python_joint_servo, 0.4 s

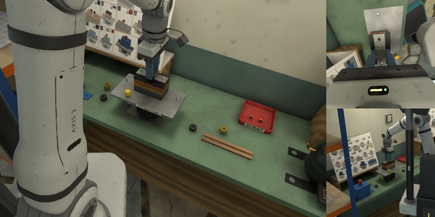R joints -65 12 110 0 58 -86, 252 412 179, 0 0 -100, -49 -87 0, 29. Torso joints 455. Base. Camera 206 -188 648, 11 68 -72, 99 -8 8
arm.servo_j([-1.133, 0.217, 1.917, 0.002, 1.012, -1.498])
arm.gripper.move(0.029)
torso.move(0.455)
base.move(0.000, 0.000, 0.000)

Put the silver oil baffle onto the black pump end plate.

arm.servo_j([-1.129, 0.215, 1.923, 0.001, 1.004, -1.499])
arm.gripper.move(0.020)
